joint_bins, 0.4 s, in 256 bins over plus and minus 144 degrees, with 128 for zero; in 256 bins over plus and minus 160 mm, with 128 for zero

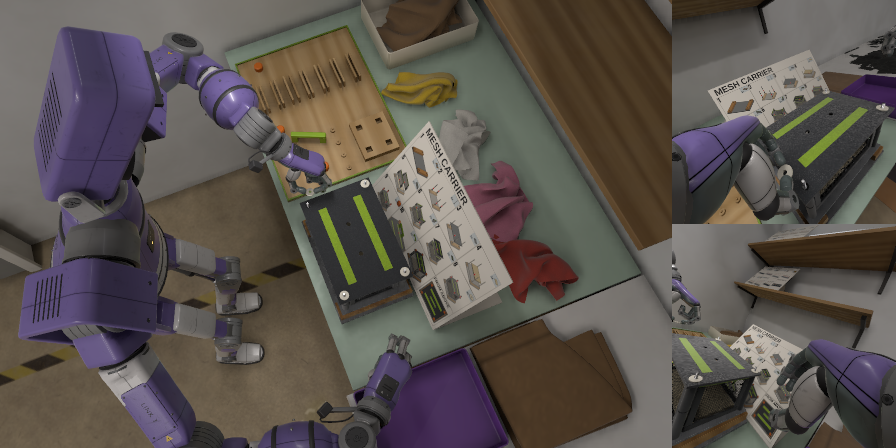R joints 43 52 -24 76 120 -58 -62, 516 -260 235, 14 53 -84, 60 63 50, 34, tips 15 23 124, 24 71 125, 6 71 125, -10 40 66. L joints 29 56 -37 135 30 -65 63, 376 129 200, -1 -33 -94, -100 5 -1, 8, tips 18 -28 107, 18 -59 109, 7 -44 65, -11 -42 57. Torso joints 504. Base. Camera 454 -413 1414, -2 35 -94, 100 -8 -5

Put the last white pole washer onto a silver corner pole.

128 128 128 128 128 128 128 89 128 128 128 128 128 128 128 128 128 128 128 128 126 126 127 128 125 129 129 0 128 128 128 128 128 128 128 128 128 128 128 128 128 128 128 128
